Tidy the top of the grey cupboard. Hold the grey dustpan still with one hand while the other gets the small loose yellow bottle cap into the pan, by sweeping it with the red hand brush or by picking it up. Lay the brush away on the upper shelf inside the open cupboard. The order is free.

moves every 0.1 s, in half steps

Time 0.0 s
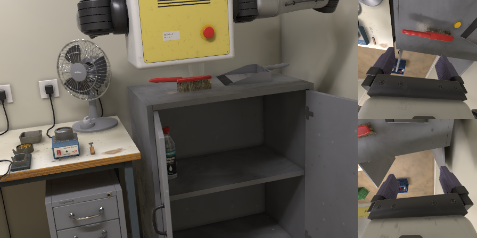C516 R583523717502600500596498527094e627511658 L472533720500600499597500526094e413520675

R500500500500500500478
R492504502502496501500
R480512504504488501500
R466522505507480502500
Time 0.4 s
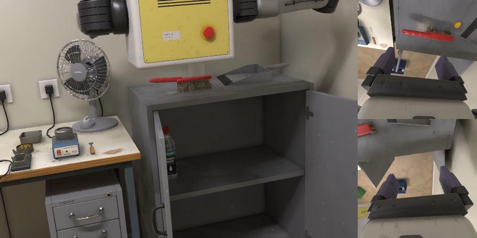C516 R580524717501600502594498533094e627511658 L472533720500600499597500526094e413520675

R453530509509472504500
R447536511510468506500
R444540510510466507500
R446540507511466509500
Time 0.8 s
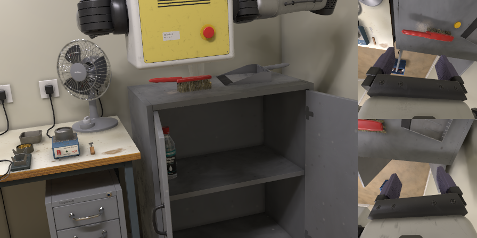C516 R568533719495599510584499555077e626513661 L472533720500600499597500526094e413520675

R448540507511466509500
R448540507511466509500
R446540507511464509500
R448542507509466510500
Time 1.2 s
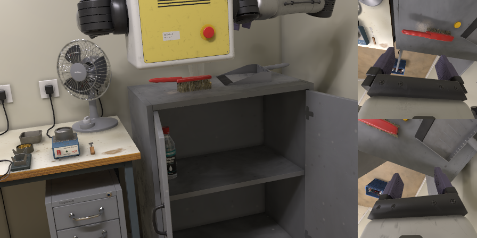C516 R557542721485598515566498575072e624516663 L472533720500600499597500526094e413520675

R448542507507466510500
R447542505507466510500
R449542504508466512500
R449542504506466513500
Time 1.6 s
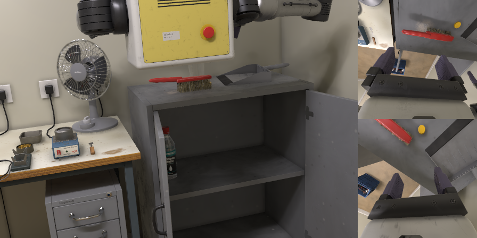C516 R545551722473595515545499590072e622520666 L472533720500600499597500526094e413520675

R449542504506466513500
R449542504506466513500
R449544502504466513500e481520520
R449542502501464512500
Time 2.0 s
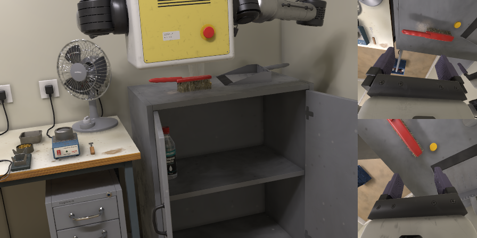C516 R534561723461592509519499598072e618526671 L472533720500600499597500526094e413520675

R449540502501466512500
R446542501502466514500
R446540501502466514500
R449538502499466513500
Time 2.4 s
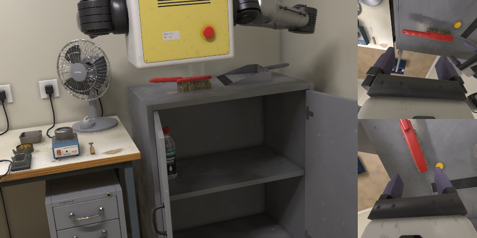C516 R522570724451587498493498600072e611532676 L472533720500600499597500526094e413520675

R449536502498468513500
R454530500499474511500
R465518500500480506500
R477510500499488504500
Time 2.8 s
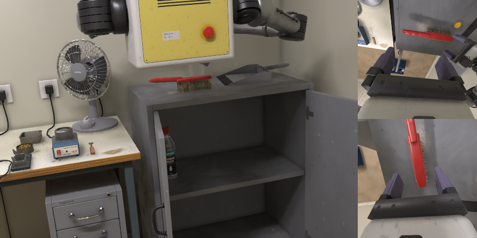C516 R513575724447584487475498597072e604539682 L472533720500600499597500526094e413520675

R488506501499494502500
hold
hold
R500504500
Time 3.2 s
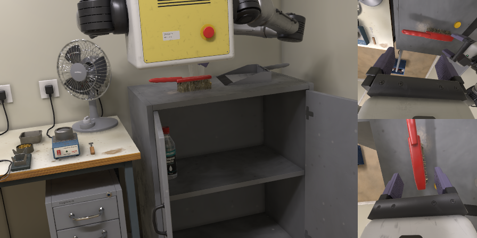C516 R512576724446583486473499596072e602540683 L472533720500600499597500526094e413520675

R493524498
R486548494
R481564493
R481566493e487524499
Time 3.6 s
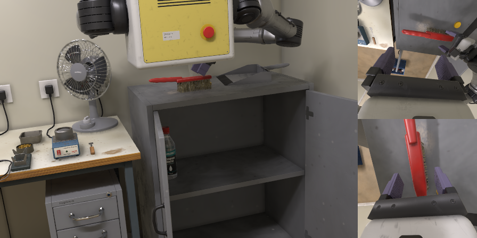C516 R509587723446583486473499596072e600544682 L472533720500600499597500526094e413520675

R486558496e490518501
R489544497
R493524498
hold
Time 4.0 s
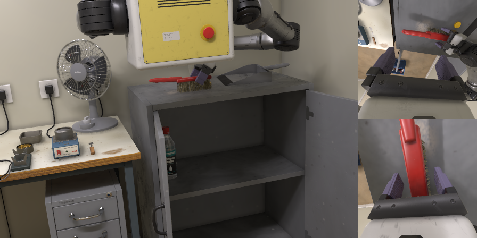C516 R507595722446583486473499596072e598548683 L472533720500600499597500526094e413520675

R502500501
R502500501500502500460
R500500500500502500460
R500500500500500500460
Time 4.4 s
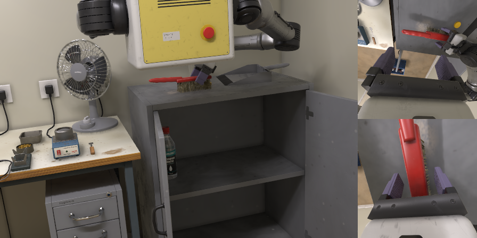C516 R507595722446583486474499597072e598548682 L472533720500600499597500526094e413520675

hold
hold
R500500500500500500460
R500500500500500500460
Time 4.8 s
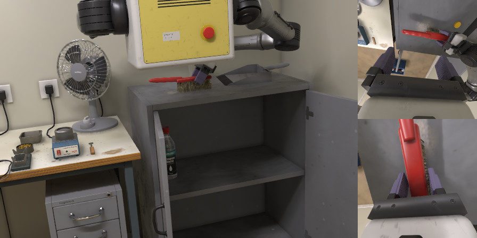C516 R507595723446583486474499596043e598548683 L472533720500600499597500526094e413520675

R500500500500500500460
R500500500500500500462
hold
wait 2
R503474495
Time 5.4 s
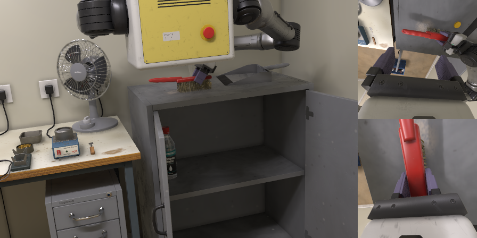C516 R507595723446583486474499596036e598548683 L472533720500600499597500526094e413520675

R509450489
R526434474502502499500
R541432455502506499500
R554444441499508498500
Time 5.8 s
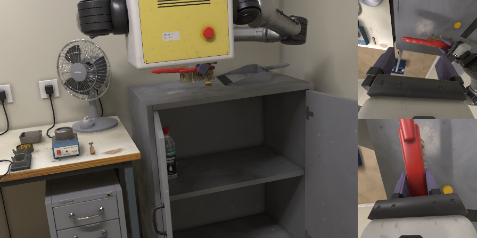C516 R513582717447584489476497597036e606541679 L472533720500600499597500526094e413520675

R562462433499508498500
R565482428499508498500
R568500425499508498500
R566516425499510498500
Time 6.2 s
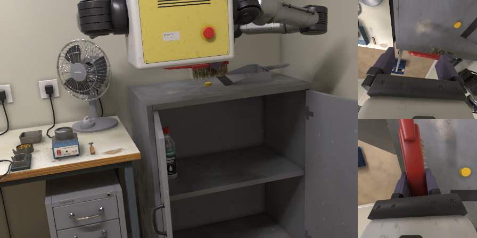C516 R526578701448585493482498598036e621532665 L472533720500600499597500526094e413520675

R565528428499510496500
R561540431499510496500
R559548436501510496500
R557554438501510496500
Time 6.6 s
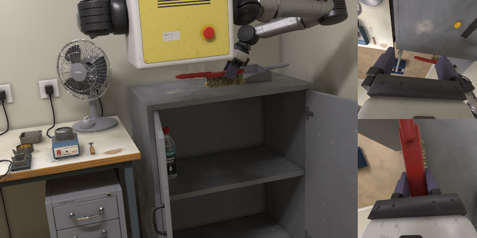C516 R540586685450587497490498600036e631521650 L472533720500600499597500526094e413520675

R556560440499510496500
R553566443499510496500
R548568449501508496500
R541564455501508496500
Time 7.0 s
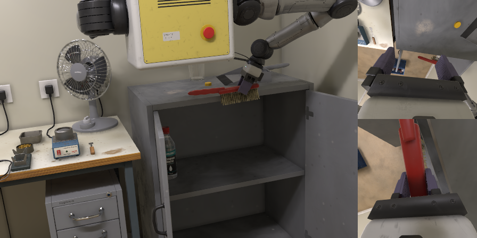C516 R551601673453588501498498600036e634515642 L472533720500600499597500526094e413520675

R533556464499506496500
R523538477499504498500
R513522488
R507510496
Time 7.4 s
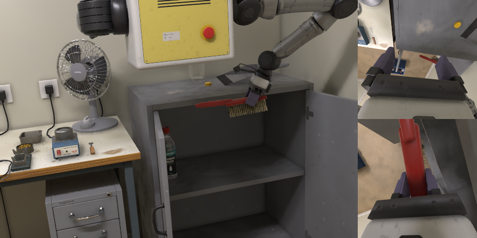C516 R556610667454589502501498600036e634515642 L472533720500600499597500526094e413520675

hold
hold
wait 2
R499516502500506500500
R498538507499512502500
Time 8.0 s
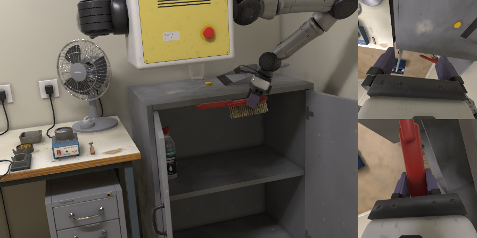C516 R557612667455589503503498600036e634516642 L472533720500600499597500526094e413520675

R495560512499518504500
R495574518501524502500
R492586523501528502500
R491594527501532504500
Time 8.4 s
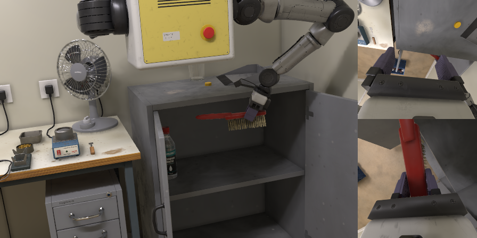C516 R555628671454588511520499598036e631529646 L472533720500600499597500526094e413520675

R490596532501534504500
R490594536501534504500e470586504
R487590541503534503500
R486586546503534503500
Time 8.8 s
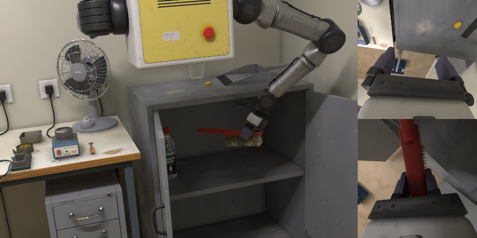C516 R552649679456587523545499590036e624549647 L472533720500600499597500526094e413520675

R485584548503536503500
R482580553503536503500
R478576556502536501500
R476572563504534501500
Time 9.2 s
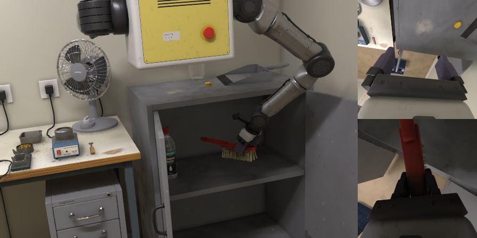C516 R548668690462586535567499574036e614569643 L472533720500600499597500526094e413520675

R475568567505534503500
R473564572503534503500
R470560579502532501500
R470556583504530501500
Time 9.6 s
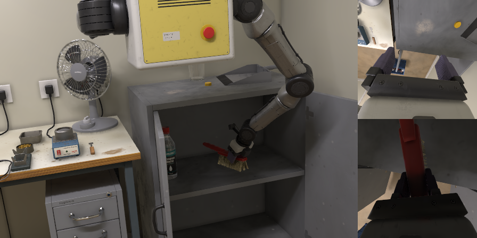C516 R542683706471584545583499555036e596585643 L472533720500600499597500526094e413520675

R472552583504526501500
R475550574502520499500
R481548557502512499500
R490542538
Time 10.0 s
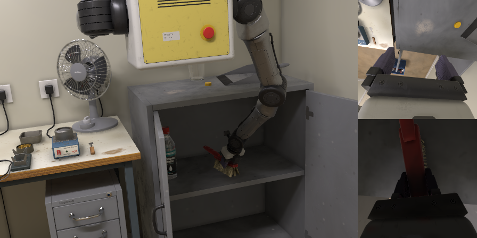C516 R537695721477583550591499542036e574593652 L472533720500600499597500526094e413520675

R497530520
R503516510
hold
hold
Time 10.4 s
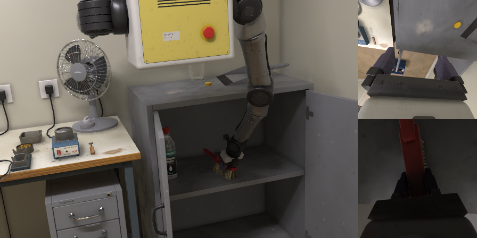C516 R536699724477583551591499542036e566593656 L472533720500600499597500526094e413520675

hold
R499500498500500500500
hold
hold
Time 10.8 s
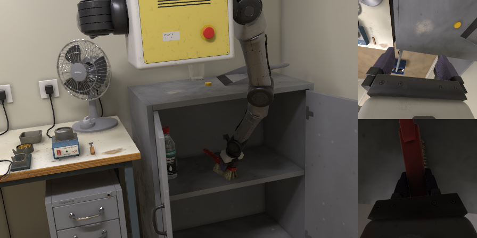C516 R536699723477583551591499542036e566594656 L472533720500600499597500526094e413520675

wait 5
R500498500500500500526
R500500500
hold
hold
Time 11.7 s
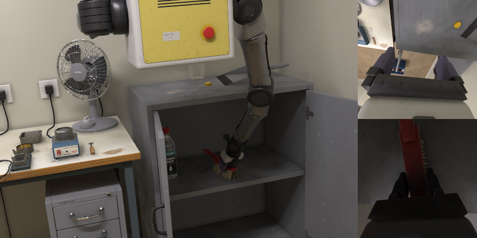C516 R536699723477583551591499542047e566594656 L472533720500600499597500526094e413520675

hold
hold
R500500500500500500511
R504490491
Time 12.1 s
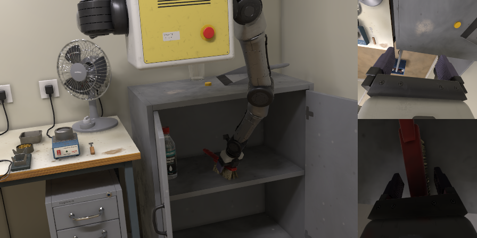C516 R536699723477583551591499542072e566594656 L472533720500600499597500526094e413520675

R513472480
R529454463499502498500
R538436452
R544428444
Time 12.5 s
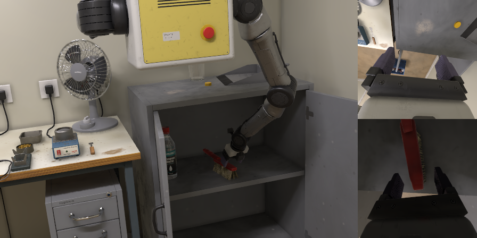C516 R542687714479583551591498541072e583593644 L472533720500600499597500526094e413520675

R548430443498500501500
R553432445498500499500
R556432447496502499500
R558432448494502500500
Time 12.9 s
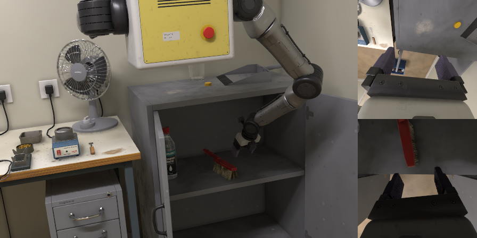C516 R554672702480585549591498540072e604583632 L472533720500600499597500526094e413520675

R559432452493502498500
R560430456493502496500e576420489
R559426458493502496500
R557424465491504496500
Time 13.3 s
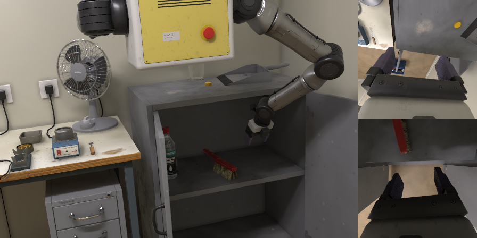C516 R567656692484588545592498539072e620566628 L472533720500600499597500526094e413520675

R556422470489504497500
R554418476489504497500
R553414483488504495500
R551412490488504495500
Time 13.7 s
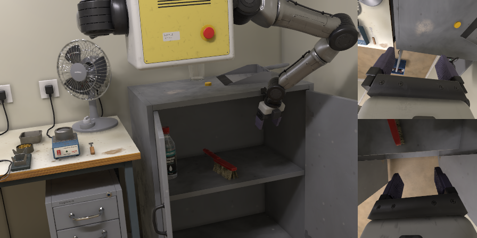C516 R578637687488592537593498536072e632542633 L472533720500600499597500526094e413520675

R549410496489504497500
R546410501487504498500
R542408509486504496500
R540406516488504495500
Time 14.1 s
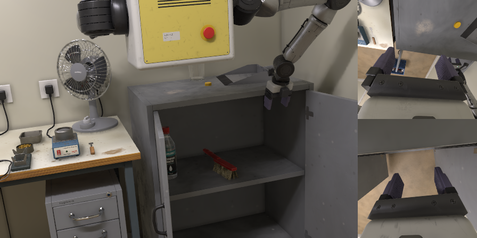C516 R588617688491595529594498534072e631508649 L472533720500600499597500526094e413520675

R537406521488504495500
R535408528488504495500
R533408534489504497500
R526416534489504497500
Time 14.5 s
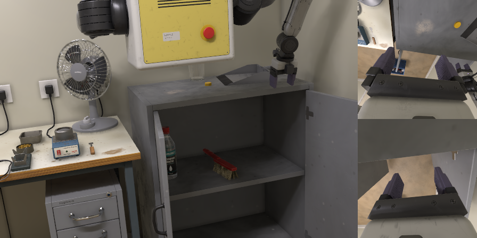C516 R595597694495598522595498531072e617477661 L472533720500600499597500526094e413520675

R520428534491504498500
R512450526496502499500
R506470515498500499500
R504486505
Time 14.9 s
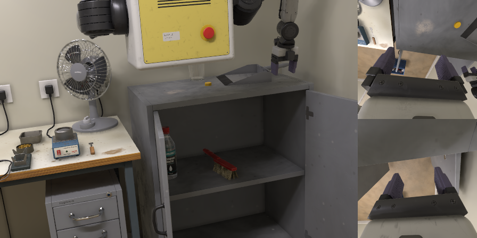C516 R597587699496598518595498530072e600462670 L472533720500600499597500526094e413520675

hold
R501500502
hold
hold
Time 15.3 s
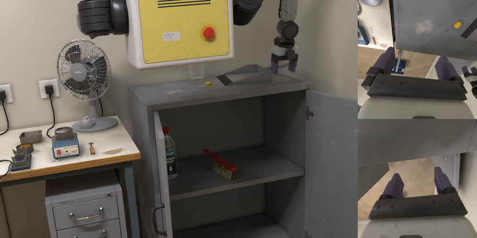C516 R597587699496598518595498530072e599461670 L472533720500600499597500526094e413520675

B503500496
B512500485
B523500470
B534501455
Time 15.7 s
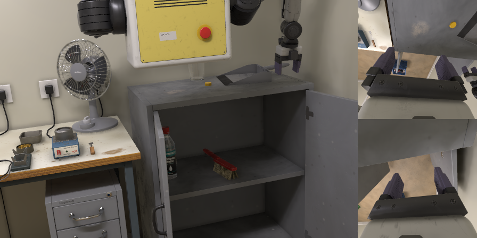C516 R602587698497598518597498524072e602462670 L479533727500600499598500520094e416520683

B543502444
B549504436
B553507431
B554510429
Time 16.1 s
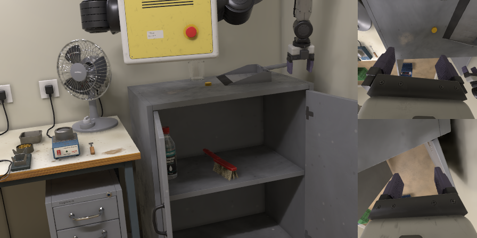C516 R615587695501598519600498505072e609461667 L499533748500600499600500500094e429520715

B551512431
B546513437
B538514446
B529512457
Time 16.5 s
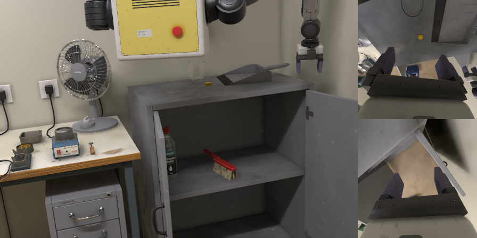C516 R622587690504598518599498486072e611461663 L518533762500600499598500482094e444520745

B519508471
B509505486
hold
hold
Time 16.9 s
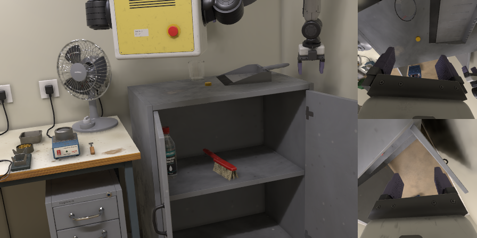C516 R622587687505598518598499482072e611461661 L521533764500600499597500478094e449520752

hold
hold
hold
hold
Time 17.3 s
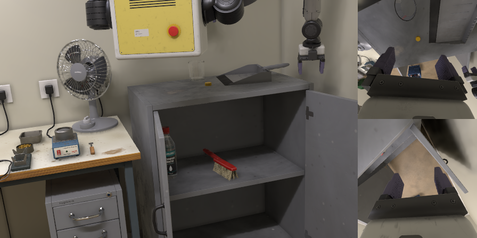C516 R622587687505598518598498483072e611461661 L521533764500600499598500478094e448520752

hold
R497496511500492500470 L505506495502498499470
R492492523500484500500 L507514488e496498501
R486488533502476499500 L508520483502496499500e490490503
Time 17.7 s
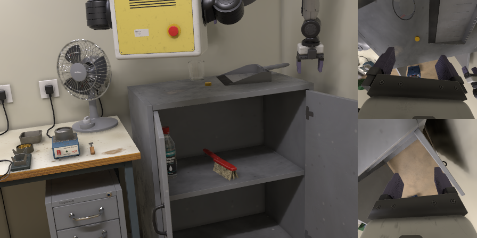C516 R622586691503598518600498491072e609461664 L522535762500600500598500479092e448520752

R482486538502468499500 L509522479504494499500e488488503
R478484540502464501500 L511528474506494498500e490490503
R476484540502464501500e468488534 L513534471508492500500e494492502
R476484540502464499500e466490533 L512536470508490500500e497490503
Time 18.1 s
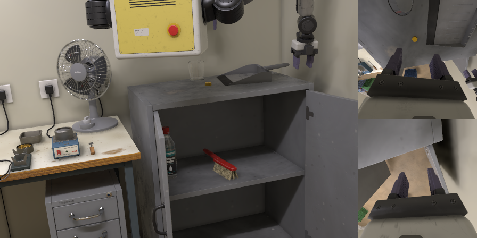C516 R617582699498598520598498518042e605458671 L525542756500600506599500485064e446518753

R475482538502464499500e471488529 L510540468508488500500e496490501
R475480536502462501500e479488521 L508540471510488499500e498488501
R473482537501462502500e490492507 L509542473512488499500e502502499
R472484535501464502500e496494499 L506542477512486499500e504514499
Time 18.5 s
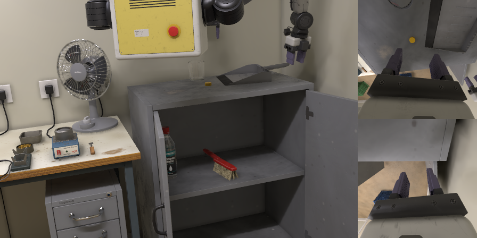C516 R611578708491598520589499545042e600456676 L527551750500599514600500494064e447516753

R472482535502464501500e497494497 L503540480512486499500
R472484535502464501500e498496499 L500538485512486499500
R470486533502464501500e498498501 L496534487513486501500
R469488532501464502500e499500502 L495532489511486501500
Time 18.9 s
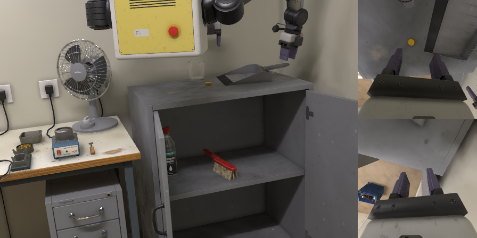C516 R605575715485597518573499568042e599455676 L526559747499597524600500506064e448520752

R471488531501464502500e499502504 L493534491511486501500
R469488532502464501500e500504506 L492536494513486501500
R467490530502462501500e502506506 L491536496513486502500
R467494530501462502500e505510505 L491538496511486503500
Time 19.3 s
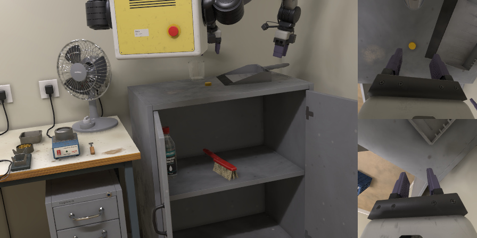C516 R599573722480597514551499586042e599456677 L525567746494594532599500517064e449523752

R469496530501464502500e511516503 L491540496511486503500
R469498530501464502500e517520501 L491542496511486503500
R469502530501464504500e520526505 L491542496511488501500
R467508530501464504500e521534509 L493540496509490502500
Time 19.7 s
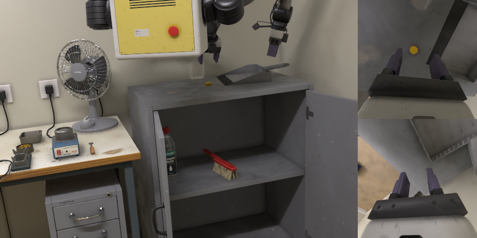C516 R592573729475597507525499597042e602460678 L523577745490591539597500526064e450528751

R465512531501464502500e522540510 L495536495505492503500
R467520530501466502500e519544517 L497526497502496501500
R471526529501468502500e515546525 L499520496502498501500
R476528526501474502500e512544521 L499514496
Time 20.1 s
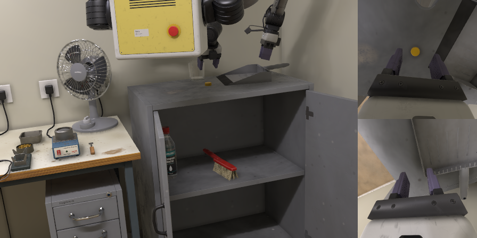C516 R585577735473596501500499600042e606469682 L522582744487590541596501529064e451531749

R483526519501482502500e513540515 L499508498502498499500
R491518511e512528505 L499504498
R497508505502496499500e508514500
Re505506496 L502502499
